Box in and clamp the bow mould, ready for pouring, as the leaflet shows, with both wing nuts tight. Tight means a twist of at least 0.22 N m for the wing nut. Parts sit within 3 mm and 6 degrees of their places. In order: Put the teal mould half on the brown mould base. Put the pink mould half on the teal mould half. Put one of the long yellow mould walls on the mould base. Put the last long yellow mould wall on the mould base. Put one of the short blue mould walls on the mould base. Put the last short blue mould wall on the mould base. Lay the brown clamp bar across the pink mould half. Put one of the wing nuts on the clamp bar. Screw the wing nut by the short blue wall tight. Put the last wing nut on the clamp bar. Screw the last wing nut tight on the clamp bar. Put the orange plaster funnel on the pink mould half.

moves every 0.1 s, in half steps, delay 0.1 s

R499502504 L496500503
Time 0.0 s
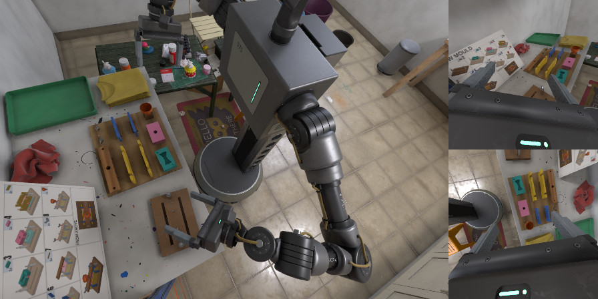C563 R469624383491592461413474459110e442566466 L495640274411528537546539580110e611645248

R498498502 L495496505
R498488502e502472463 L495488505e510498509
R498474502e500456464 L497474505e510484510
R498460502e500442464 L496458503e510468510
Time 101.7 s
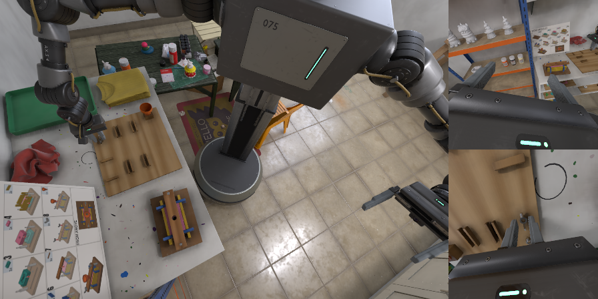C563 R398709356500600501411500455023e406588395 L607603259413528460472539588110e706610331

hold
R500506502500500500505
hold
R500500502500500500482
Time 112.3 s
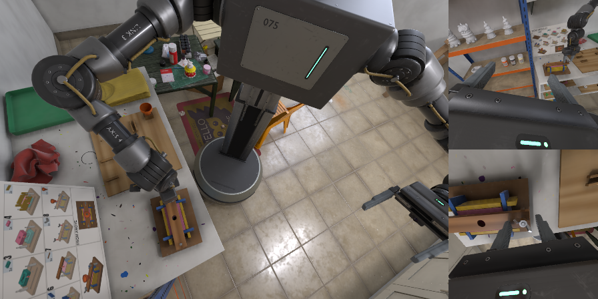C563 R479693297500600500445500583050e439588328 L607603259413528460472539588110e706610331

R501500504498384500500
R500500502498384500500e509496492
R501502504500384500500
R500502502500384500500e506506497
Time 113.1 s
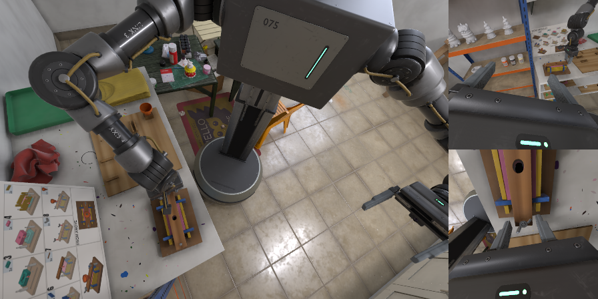C563 R479693296500600500417500444050e441584325 L607603259413528460472539588110e706610331

R501500504500382500500e507504495
R501502504500382500500e506510497
R500502502500382500500e506506497
R500502502500384500500
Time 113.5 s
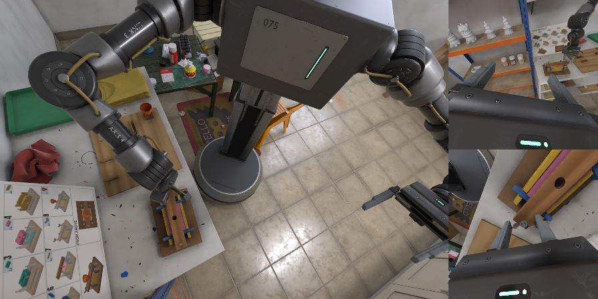C563 R479693297500600500481500402050e440584326 L607603259413528460472539588110e706610331

R500500502498388500480
R501500504498412500500
R500500502500440500460
R501500504500468500465
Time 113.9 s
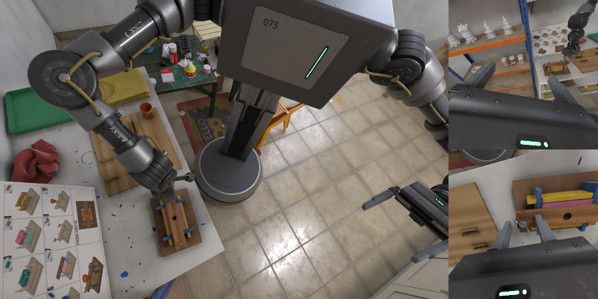C563 R479693297500600499551499414042e441582325 L607603259413528460472539588110e706610331

R500500502500486500500
hold
R500500502500510500500
R500500502500550500500
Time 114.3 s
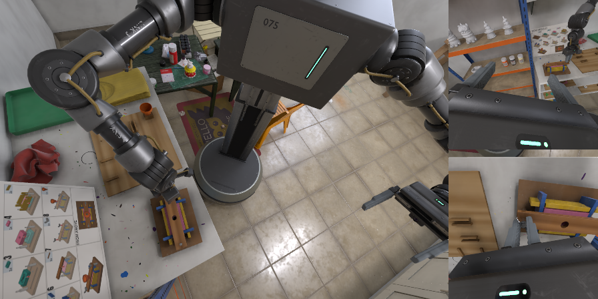C563 R479693297500600500563500423014e442581324 L607603259413528460472539588110e706610331

R500500502500594500500
R500500502500620500500
R500500502500626500500
R500500502500624500500
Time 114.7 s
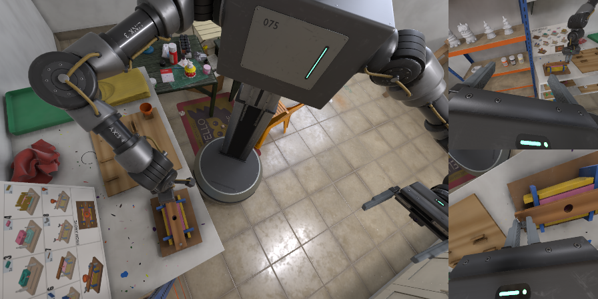C563 R479693297500600500517500401014e440585326 L607603259413528460472539588110e706610331

R501500504500624500500e497522507
R501500504500626500500
R501500504500624500500
R501500504500624500500
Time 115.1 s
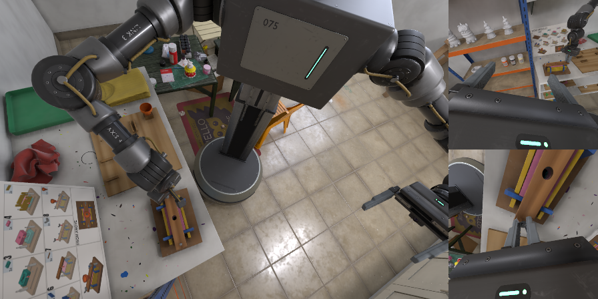C563 R479693296500600500438500422014e438589328 L607603259413528460472539588110e706610331

R501500504500624500500
R501500504500624500500
R501500504500626500500
R503500504500626500500e503522506
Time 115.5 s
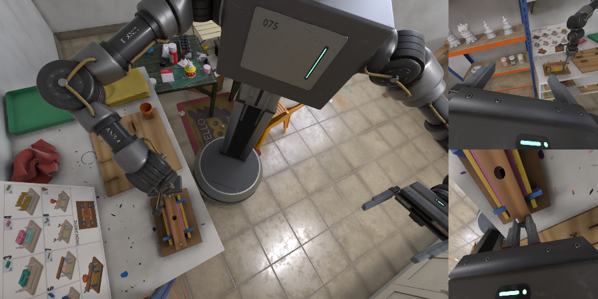C563 R479694296500600500400500494014e437595331 L607603259413528460472539588110e706610331

R503500504500626500500
R503500504500626498500
R503500504500624498500e503516504
R503500504500624500500e505502495
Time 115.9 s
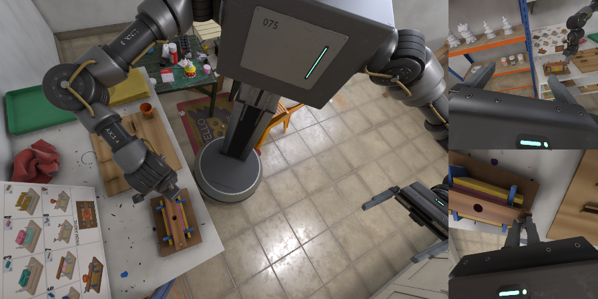C563 R479694296500600500430500571014e437599333 L607603259413528460472539588110e706610331

R503500504500624500500
R503500504500626500500e505500495
R503500504500626498500e505500495
R503500504500624498500e507498493
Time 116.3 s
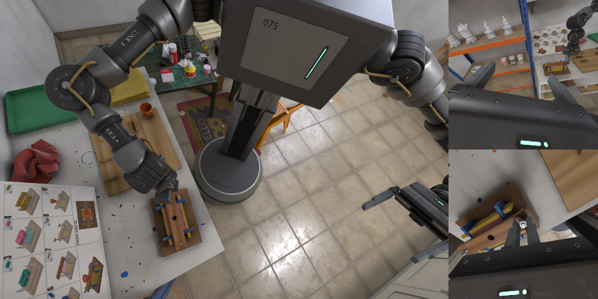C563 R479694297500600500506500600014e436600334 L607603259413528460472539588110e706610331

R503500504500624498500e505500495
R502500502500626500500
R502500502500626500500e505500495
R502500502500624498500e505500495
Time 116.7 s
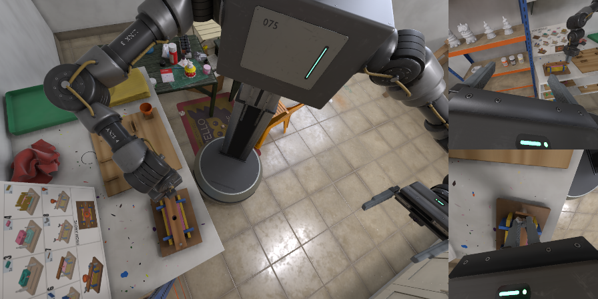C563 R479694297500600500579500561014e437600334 L607603259413528460472539588110e706610331

R502500502500626498500
R502498502500626498500
R502498502500618500500
R502498502500578500500
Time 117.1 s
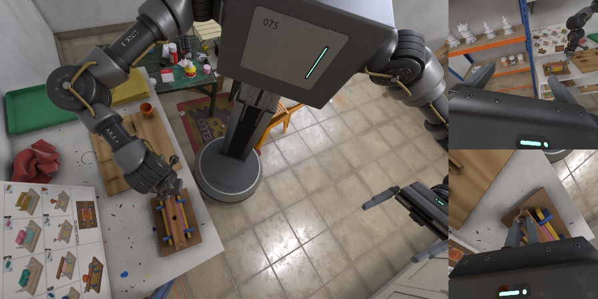C563 R479694297500600500598500481014e436602334 L607603259413528460472539588110e706610331

R500498502498534500500
hold
hold
hold
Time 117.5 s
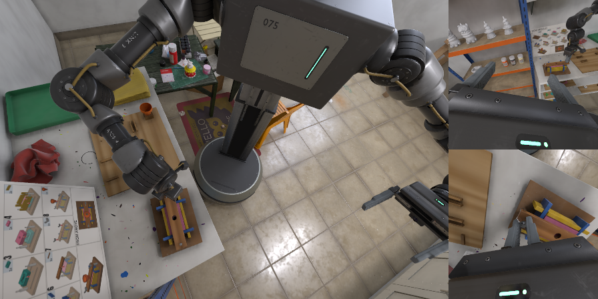C563 R479694297500600500586500449014e436604335 L607603259413528460472539588110e706610331

hold
R500498502500498500536
R500498502500494500500
R500500502500482500500e505492491
R500502502498468500500
R501504504500436500500
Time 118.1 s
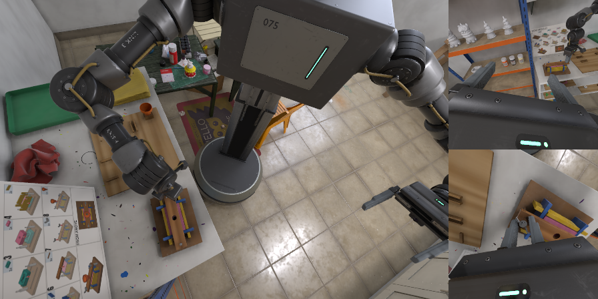C563 R479693297500600500589500454031e436603335 L607603259413528460472539588110e706610331

R501502504500406500500
R502500502500388500500e508480485
R501500504500382500500
R500500502500382500500
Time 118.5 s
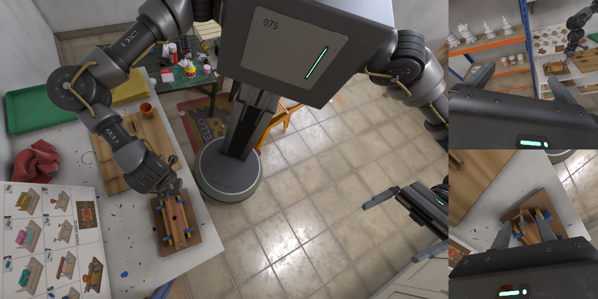C563 R479694297500600500600500507050e436601334 L607603259413528460472539588110e706610331

R501502504500382500500e508478485
R500500502498382500500
R501500504498384500500
R501500504500384500500
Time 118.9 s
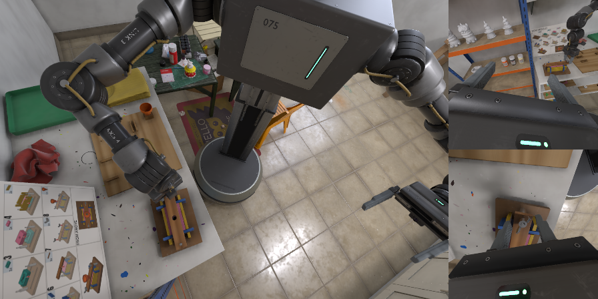C563 R479694297500600500565500576050e437596332 L607603259413528460472539588110e706610331

R500500502500384500500e515476479
R500500502498384500500
R500500502498384500500
R501500504500382502500
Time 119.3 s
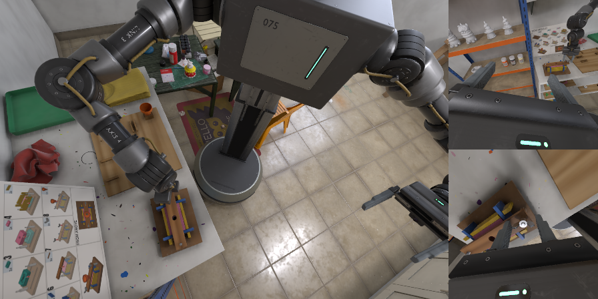C563 R479694296500600500491500600050e438591329 L607603259413528460472539588110e706610331

R500500502500382502500e517478481
R501502504500384500500
R500500502500384500500
R501500504500382500500
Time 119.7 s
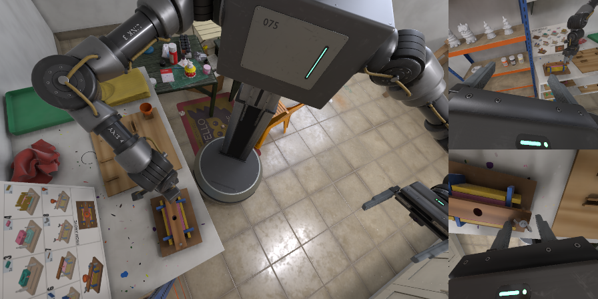C563 R479694297500600500423500564050e440587327 L607603259413528460472539588110e706610331

R500500502498382500500e510494490
R500502502500384500500
R500502502500384500500e502506500
R500500502500382500500
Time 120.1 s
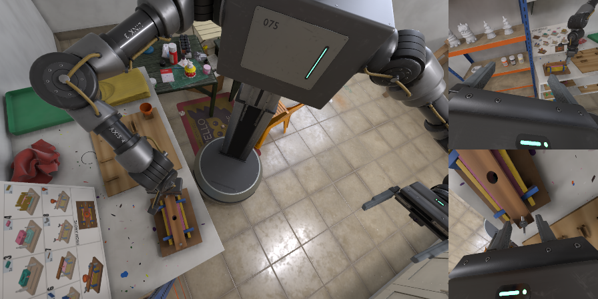C563 R479694297500600500400500490050e441584325 L607603259413528460472539588110e706610331

R501500504500384500500e502508500
R501500504500384500500
R501502504500384500500e502508500
R500500502500384500500
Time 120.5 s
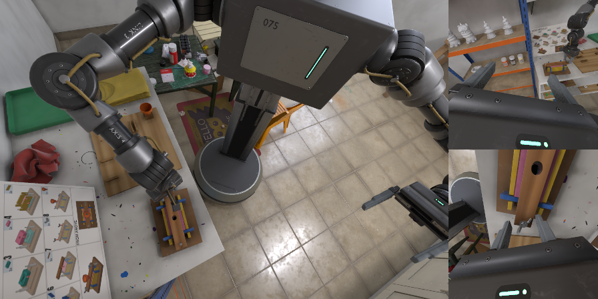C563 R479694297500600500437500422050e441584325 L607603259413528460472539588110e706610331

R500502502500382500500e502508500
R500500502500384500500
R501502504500388500480
R500500502500412500500
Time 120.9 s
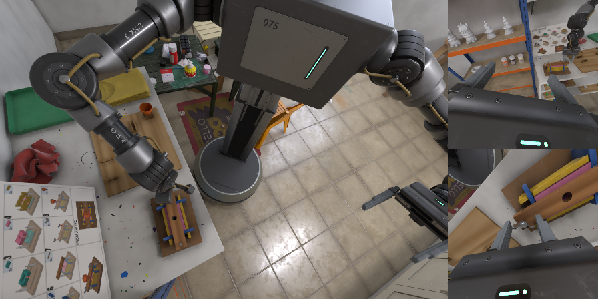C563 R479694297500600500511500401050e441584325 L607603259413528460472539588110e706610331

R500500502500440500460
R500500502500468500463
R502500502498486500500
hold
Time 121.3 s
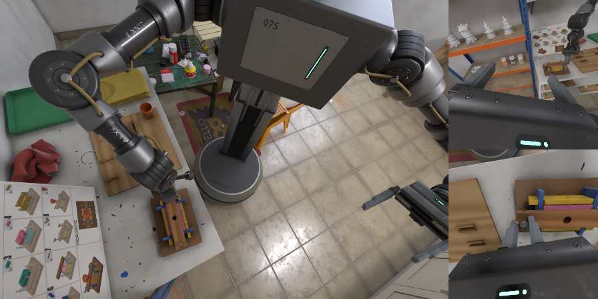C563 R479694297500600500555500416016e442582324 L607603259413528460472539588110e706610331

R501502504500510500500
R501502504500550500500
R501502504500592500500
R501502504500618498500
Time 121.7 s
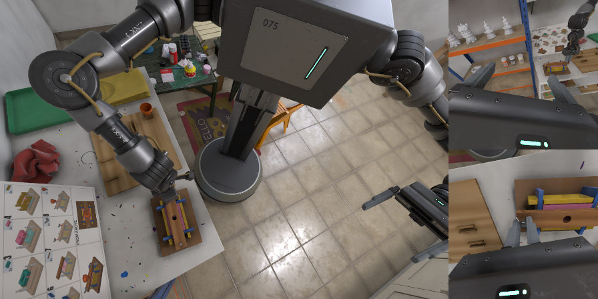C563 R479694297500600500546500411014e442582324 L607603259413528460472539588110e706610331

R503500504500622498500
R503500504500624498500
R503500504500624500500
R503500504500624500500
